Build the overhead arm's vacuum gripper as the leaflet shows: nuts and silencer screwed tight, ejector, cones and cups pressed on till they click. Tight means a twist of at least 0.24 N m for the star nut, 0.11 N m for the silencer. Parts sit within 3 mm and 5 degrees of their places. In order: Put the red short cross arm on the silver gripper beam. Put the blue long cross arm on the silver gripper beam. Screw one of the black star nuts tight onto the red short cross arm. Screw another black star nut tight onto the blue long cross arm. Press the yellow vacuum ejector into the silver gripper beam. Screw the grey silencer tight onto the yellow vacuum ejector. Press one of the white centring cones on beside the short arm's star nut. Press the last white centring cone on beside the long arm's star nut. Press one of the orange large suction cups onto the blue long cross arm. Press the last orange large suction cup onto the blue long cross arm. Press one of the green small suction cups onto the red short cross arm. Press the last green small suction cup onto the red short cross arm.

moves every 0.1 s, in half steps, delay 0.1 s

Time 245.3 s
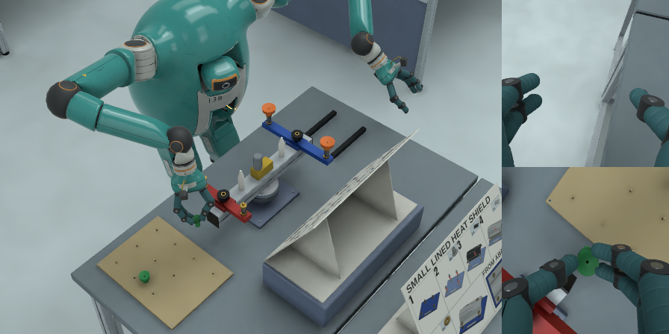C546 R453852546514594470401515501013t500485644i512513645m488517646e376779578 L610863668566567465454499411090t500554646i512447647m488447646e566801759

R583432502522510503500
R581432502529510510500
R578440503530510514500
R570448502528510514500
R552472501521508511500
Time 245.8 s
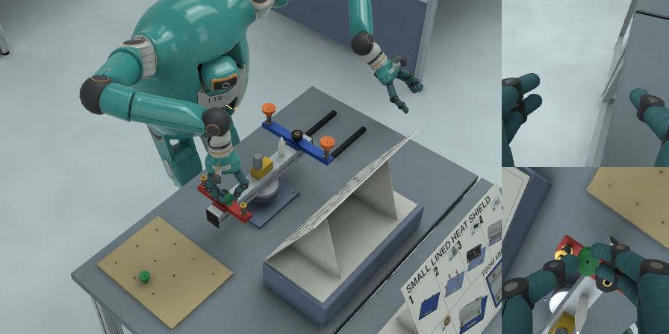C546 R475835547505599491401506513013t500485644i512513645m488517646e404773575 L610863668566567465454500411090t500554646i512447647m488447646e566801759

R532494501513504508500
R514504500505502505500i500491497
hold
hold
hold
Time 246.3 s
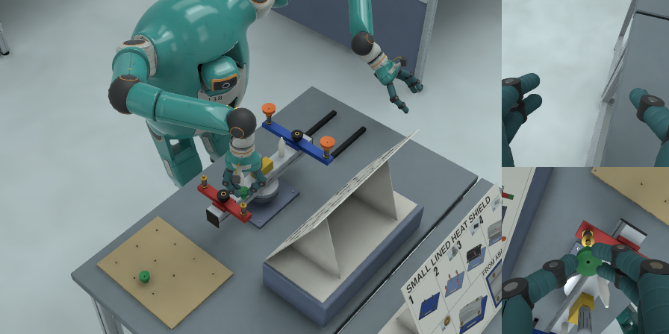C546 R481833547499600500401500517015t500484644i512514646m488519646e412774575 L610863668566567465454499411090t500554646i512447647m488447646e566801759

hold
hold
R499508496502500498500i500489495m500484494
R497516492504500499500
R499516492
R501512496502500500500
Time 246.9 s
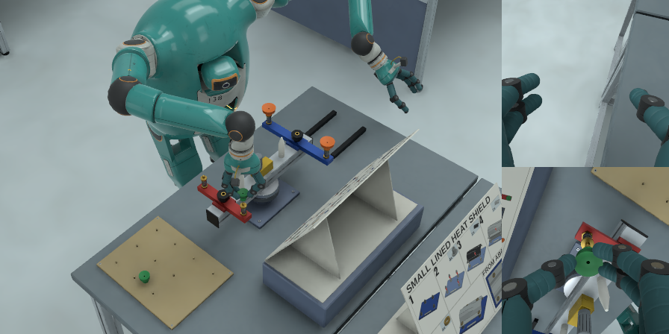C546 R480835546500600501401500517018t500482645i512515646m488520647e412776575 L610863668566567465454499411090t500554646i512447647m488447646e566801759

R500512500
R500512502
R500512500
R500512500
R500508500
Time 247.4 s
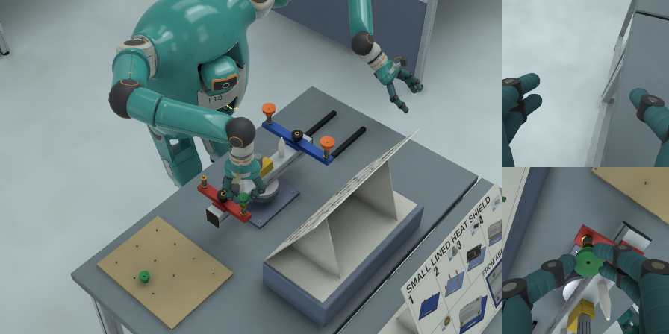C546 R480838546500600502401500517018t500482645i512515646m488520647e412777574 L610863668566567465454499411090t500554646i512447647m488447646e566801759

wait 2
Rt500521491i500486494m500479492
Rt500532482i500477489m500470486
R500508500t500534479i500474487m500468484
R500516500t500534479
R500522500m500467484
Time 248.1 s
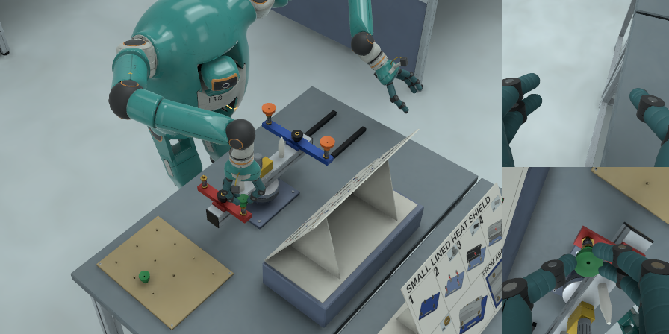C546 R480839546500600502401500517017t500483644i512515646m488520646e412777574 L610863668566567465454499411090t500554646i512447647m488447646e566800759

R500528500t500533480
R500528500t500533480i500473487m500469486
hold
hold
hold
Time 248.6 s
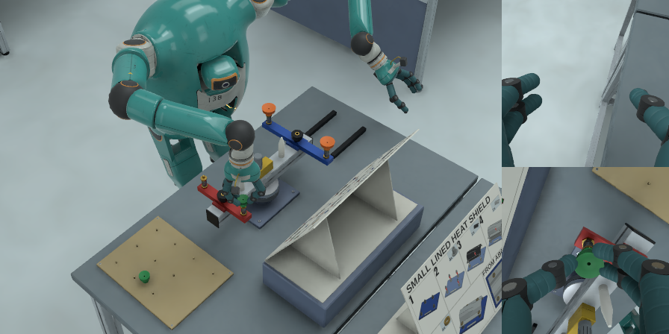C546 R481840546501600502401500517017t500484643i512515645m488521646e412778574 L610864668566567465454499411090t500554646i512447647m488447646e566801759

R500518502
R500510502
R500504502
R500496502
R500492502
R500490502
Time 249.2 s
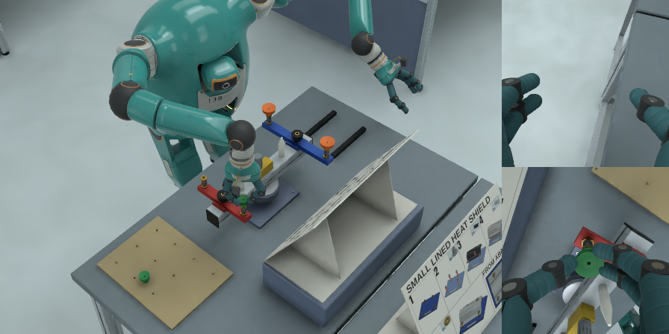C546 R481840546500600502401499517017t500484644i512515646m488521646e412778574 L610863668566567465454500411090t500554646i512447647m488447646e566801759

hold
R500490502
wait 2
Rt500526486i500479490m500475490
Rt500510496i500492497m500491497
Rt500499500i500501500m500501500
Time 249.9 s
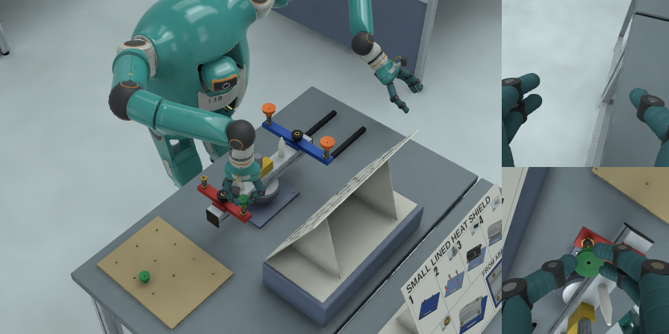C546 R480839546500600502401500517018t500483644i512515646m488521647e412777574 L610863668566567465454499411090t500554646i512447647m488447646e566800759

Rt500498500i500502500m500502500
Rt500497500i500503500m500503500
Rt500495500i500504500m500504500
Rt500494501i500508500m500502500
Rt500495501i500508500
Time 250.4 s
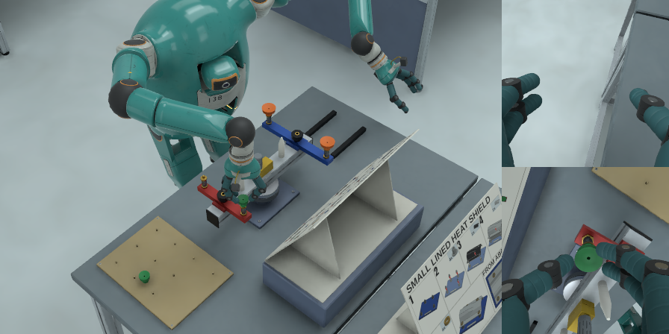C546 R481838546500600502401500517028t500478644i512520646m488526647e412777574 L610863668566567465454499411090t500554646i512447647m488447646e566801759

Rt500496501
Ri500502500
hold
Rt500499500
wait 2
R500480500t500496500i500503500m500503499
R496464497498502498500
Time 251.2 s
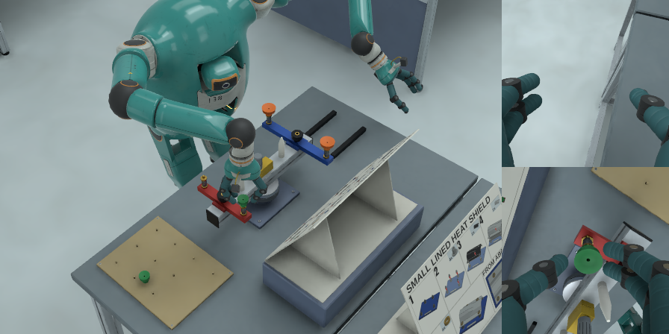C546 R480838546500600502401499517034t500474645i512526646m488526647e412777574 L610863668566567465454499411090t500554646i512447647m488447646e566801759

R477470491493510495500i500503500m500503500e465478507
R454490481487520490500
R441508475484524488500
R437524473480526487500
R439534475480528487500
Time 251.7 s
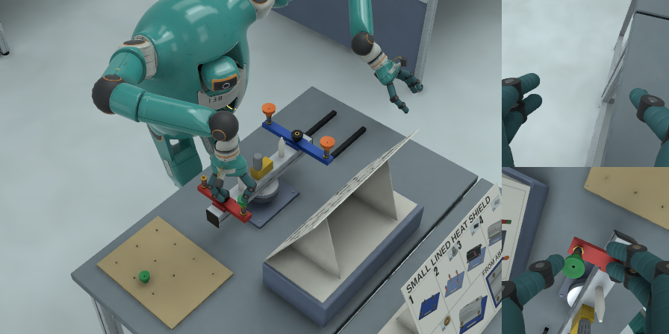C546 R470835541507599491405510531041t500470645i512529646m488529647e395774575 L610863668566567465454499411090t500554646i512447647m488447646e566801759

R437540475482528487500
R435544474484528488500
R431546472486530488500
R426548467491534491500
R422552465497534493500
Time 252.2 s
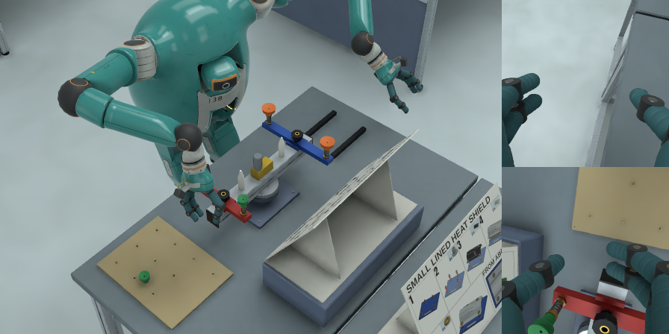C546 R452846533513595472420527553041t500470645i512529646m488529647e375779579 L610863668566567465454499411090t500554646i512447647m488447646e566801759

R422552465505534497500e466514511
R424550465510534499500e483508506
R430546466516532502500
R436544469520528503500
R438542469522526503500
